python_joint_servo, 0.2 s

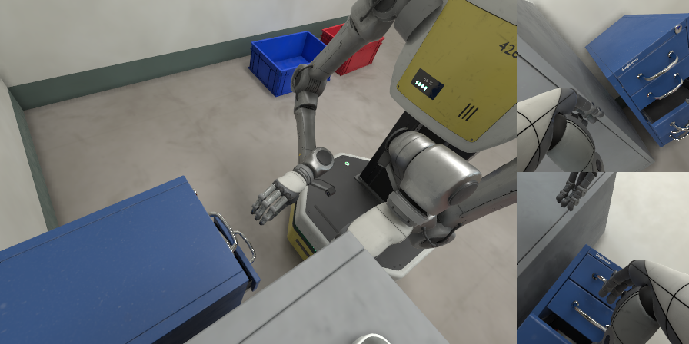R joints 0 30 -57 100 -84 -47 108, 486 -75 492, 76 14 -64, 63 12 77, 68, tips 12 9 134, 25 94 136, 7 92 135, -11 93 131. L joints 13 -7 -27 135 -20 -115 18, 472 117 644, 0 0 -100, -100 0 0, 104, tips 9 10 133, 25 -112 135, 6 -113 135, -11 -113 131. Torso joints 448. Camera 782 160 1160, -43 -44 -79, -82 56 13
right.servo_j([0.002, 0.520, -1.000, 1.750, -1.470, -0.826, 1.879])
right.gripper.move(0.068)
right.move_thumb(0.012, 0.009, 0.134)
right.move_index(0.025, 0.094, 0.136)
right.move_middle(0.007, 0.092, 0.135)
right.move_ring(-0.011, 0.093, 0.131)
left.servo_j([0.220, -0.115, -0.474, 2.356, -0.353, -1.999, 0.306])
left.gripper.move(0.104)
left.move_thumb(0.009, 0.010, 0.133)
left.move_index(0.025, -0.112, 0.135)
left.move_middle(0.006, -0.113, 0.135)
left.move_ring(-0.011, -0.113, 0.131)
torso.move(0.448)

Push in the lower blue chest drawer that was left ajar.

right.servo_j([0.023, 0.505, -1.040, 1.578, -1.594, -0.851, 2.078])
right.move_middle(0.007, 0.093, 0.135)
left.servo_j([0.218, -0.114, -0.475, 2.355, -0.353, -1.995, 0.307])
torso.move(0.449)
